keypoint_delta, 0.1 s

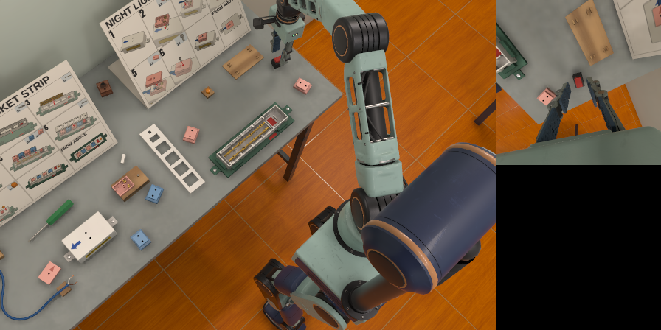R 179 1402 917, 0 100 0, -48 0 88, 40. Base. Camera 1467, 5 93 37, 100 -6 0

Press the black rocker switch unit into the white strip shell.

R500508499500500502500500502 B500500500
